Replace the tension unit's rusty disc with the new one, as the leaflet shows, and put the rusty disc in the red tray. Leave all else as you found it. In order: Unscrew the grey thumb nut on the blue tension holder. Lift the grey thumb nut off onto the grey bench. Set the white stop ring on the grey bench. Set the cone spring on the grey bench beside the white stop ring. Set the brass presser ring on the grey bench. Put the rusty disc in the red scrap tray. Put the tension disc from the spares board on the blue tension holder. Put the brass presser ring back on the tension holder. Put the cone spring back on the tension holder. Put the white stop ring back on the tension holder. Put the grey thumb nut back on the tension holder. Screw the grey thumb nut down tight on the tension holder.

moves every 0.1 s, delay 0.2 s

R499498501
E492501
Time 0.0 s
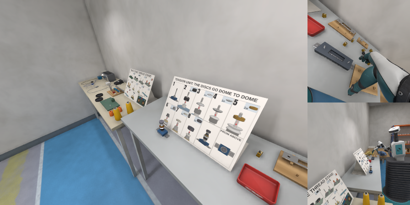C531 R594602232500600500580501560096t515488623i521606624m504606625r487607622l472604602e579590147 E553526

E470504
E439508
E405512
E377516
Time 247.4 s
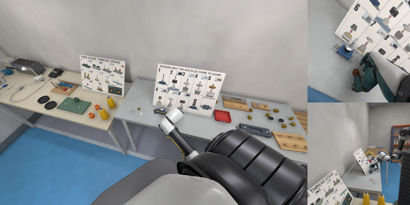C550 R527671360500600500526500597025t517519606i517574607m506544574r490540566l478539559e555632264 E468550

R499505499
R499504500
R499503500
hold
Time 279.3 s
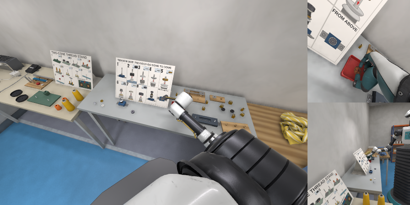C550 R541666380500600499527501596012t517527606i518564608m507544565r490542558l479541552e569623283 E468550

R500505504
R500505503
R499504502
hold
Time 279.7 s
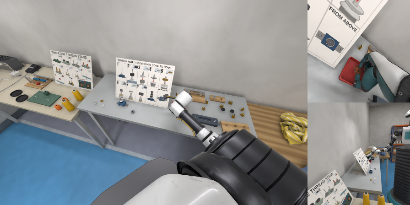C550 R541668382500600499527501596012t517527606i518564608m507544565r490542558l479541552e568623285 E468550

hold
R500499499
hold
hold
hold
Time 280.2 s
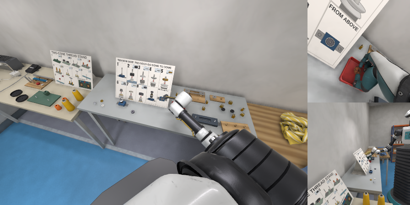C550 R541669383500600500527500596012t517527606i518564608m507544565r490542558l479541552e567624285 E468550

hold
R500498499
hold
R500498499
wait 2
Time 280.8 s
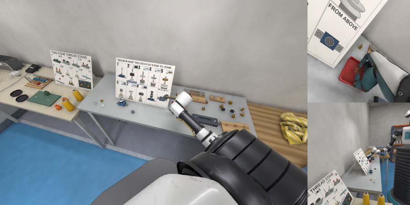C550 R542669383500600500527500596012t517527606i518564608m507544565r490542558l479541552e568623285 E468550

hold
R499499499
R500500499
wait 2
R499499500
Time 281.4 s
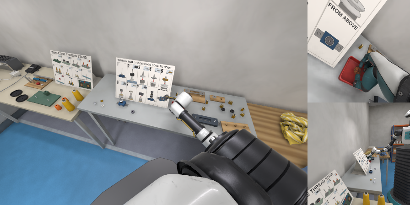C550 R542669382500600499527500596012t517527606i518564608m507544565r490542558l479541552e568623285 E468550

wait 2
Rt500501500i500497499
Rt499500500i500499500
Rt500498500i500502500
Rt500495500i500505500
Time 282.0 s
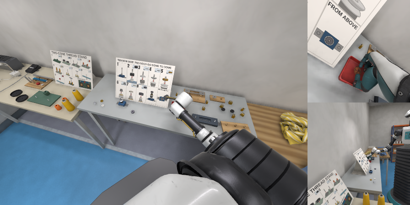C550 R542669383500600500527500596012t517527607i518564608m507544565r490542558l479541552e568623285 E468550

Rt500492500i499509500m500500502r500500502l500500502
Rt500495500m500499505l501498503
Rt500498500m500500506r500497504l500499505
Rt500501500m500500506r500498504
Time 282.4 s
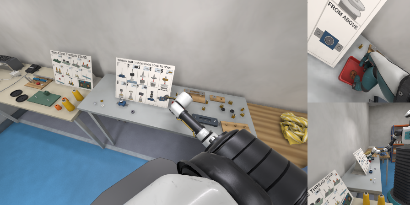C550 R542669383500600500527500596022t516521607i517571608m507544566r490542559l478540553e568623285 E468550

R499495499500499500500r500500503l500500503
R500489497500498500500m500500503r500501503
R502483496500497500500t500499500r500500502l500500502
R503478496500496500500t500499500r500500502
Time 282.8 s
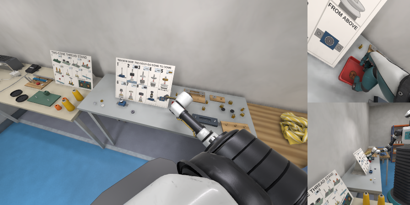C550 R542668382500600499526501597023t516521607i517573608m507544573r490541563l478539558e568623285 E468550

R502476495500495500500r500499501
R501475494500495500500r500499501
R501475493500495500500i499501500l501500500
R501475494500495500500
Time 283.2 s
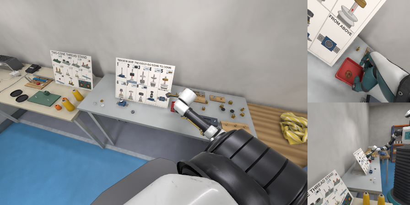C550 R543660381500600500520500598024t516520607i517573608m507544574r490540565l478539560e576618286 E468550

R500477494499496500500t500499500
R499480494499497500500
R499486495
R499492498500498500500
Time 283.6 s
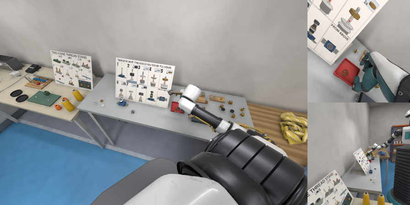C550 R544651378500600499514501599024t517520607i516574608m507544574r490540566l479539560e587607288 E468550

hold
hold
hold
hold
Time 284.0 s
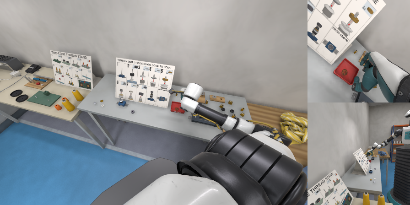C550 R544649377500600499512501599025t517519607i516574608m507544574r490540566l479539560e592601290 E468550

B499499500
B498497500
B495493500
B491487500
B488482500
B485478500
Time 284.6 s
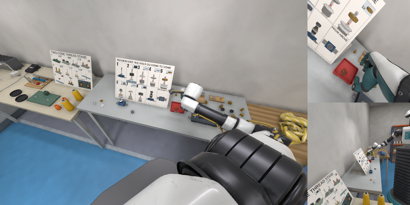C550 R544649378500600499512501599025t517519607i516574608m507544574r490540566l479539560e593601290 E468550

B482474500
B479470500
B478468500
B477467501
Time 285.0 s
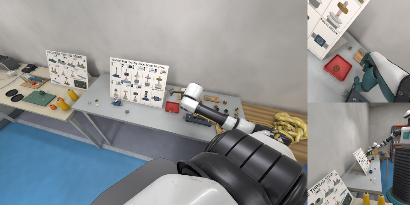C550 R544649378500600499512501599025t517519607i516574608m507544574r490540566l479539560e593600290 E468550

B477466501
B477466500
B478467500
B480471500
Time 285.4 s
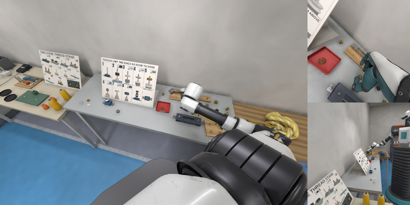C550 R544649378500600499512501599025t517519607i516574608m507544574r490540566l479539560e591601290 E468550

B481473500
B483476500
B487481500
B490486500
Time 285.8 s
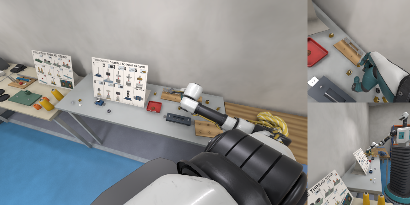C550 R543649377500600499512501599025t517519607i516574608m507544574r490540566l479539560e591601290 E468550

B494491500
hold
hold
hold
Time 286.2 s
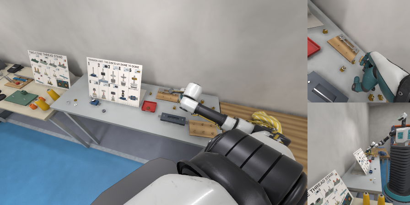C550 R543649377500600499512501599025t517519607i516574608m507544574r490540566l479539560e590601290 E468550

hold
hold
hold
hold
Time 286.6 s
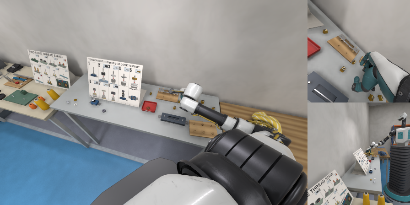C550 R544649377500600499512501599025t517519607i516574608m507544574r490540566l479539560e592601290 E468550

hold
hold
R502499505500501500500
R506499511
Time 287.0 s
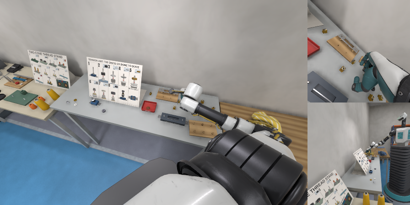C550 R544649377500600499512501599025t517519607i516574608m507544574r490540566l479539560e592601290 E468550

R510499517500502500500
R512500519500503500500i500501500
R513501521500503499500
R513502521500503499500t500499500
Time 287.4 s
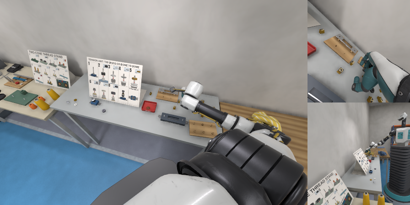C550 R546649381500600499514501599025t517519607i516574608m507544574r490540566l479539560e591600292 E468550

R513502522501503500500
R513503523501504500500
R513504523501504500500
R513506522500504500500i500501500
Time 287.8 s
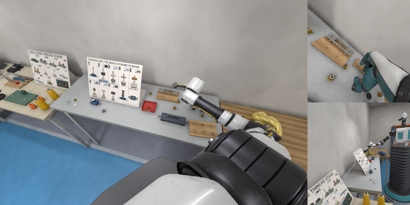C550 R552650390500600499518501598026t517519607i516575608m507544574r490540566l479539560e588602295 E468550

R513507521500503499500
R512508520500503499500
R511510518501504500500
R509513516501504500500
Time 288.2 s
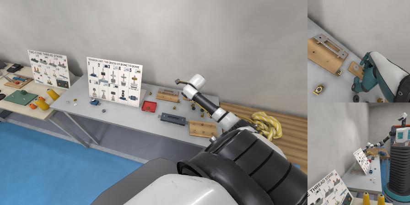C550 R558653399500600499523501597026t517518607i516576608m507544574r490540566l479539560e581607299 E468550

R508516513501503500500t500499500
R506516511501502499500
R505515509501502499500t499499500
R504512507500502500500
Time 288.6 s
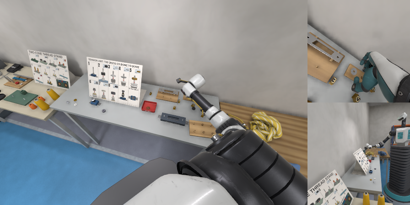C550 R562659405500600499527501596027t517518607i516576608m507544574r490540566l479539560e573611303 E468550

R502507503
hold
hold
R499498499
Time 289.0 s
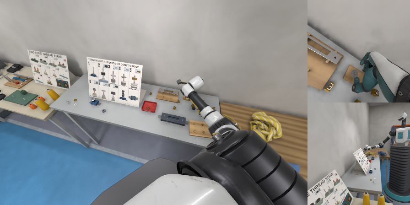C550 R564664408500600499530501595028t516517607i516576608m507544574r490540566l479539560e568613305 E468550

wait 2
R500499498
R500501497
R500503496
R500504496
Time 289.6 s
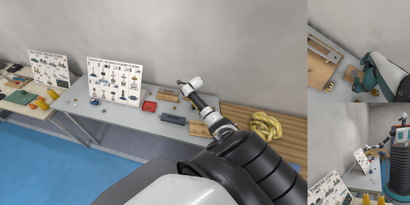C550 R564664408500600499530501595028t516517607i516576608m507544574r490540566l479539560e568613305 E468550

R499505497
R499506498
R499507499
R500506500
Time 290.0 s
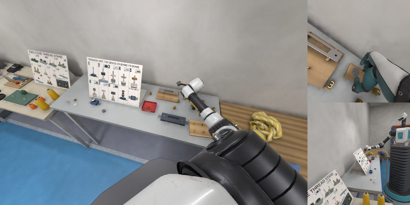C550 R564667407500600499530501595028t516517607i516576608m507544574r490540566l479539560e568613304 E468550

R500505500
R500503499
hold
hold
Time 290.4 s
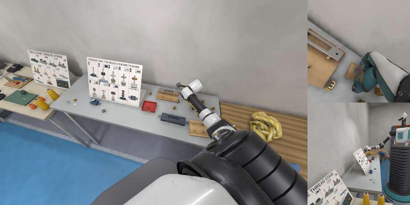C550 R564670408500600499530501596028t516517607i516576608m507544574r490540566l479539560e566614304 E468550

R499498499
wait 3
Rt501505500i501495500
hold
Rt501505500i501495500
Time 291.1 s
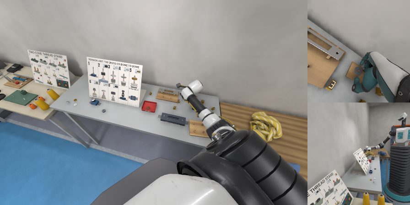C550 R564670408500600499530501595027t516517607i516576608m507544574r490540566l479539560e566615304 E468550

Ri500495500
Ri500495500
Rt499498500i500495500
Rt500496500i501495500
